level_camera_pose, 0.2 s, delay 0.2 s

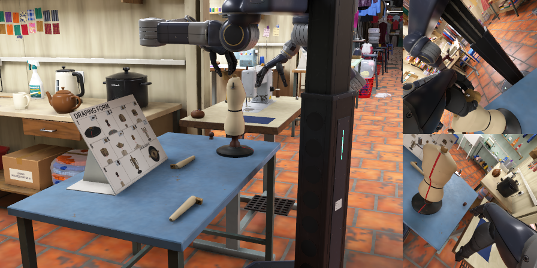R 315 244 1909, 0 100 0, -97 0 24, 96, tips 15 -12 123, 21 106 124, 4 106 125, -13 106 122, -28 105 102. L 93 166 1678, 26 96 3, -86 22 46, 24, tips 15 -26 124, 21 -65 126, 4 -66 125, -13 -60 122, -28 -61 109. Base. Camera 520, 0 24 97, 100 1 0
R579561727500600500403500524096t500500500i500500500m500500500r500500500l500500500 L523541670526596503414522546024t500500500i500500500m500500500r500500500l500500500 B500500500

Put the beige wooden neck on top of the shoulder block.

Rt500500501i500500501 L532534686506600499423505563010t501482495i499510497m500507497l500499500
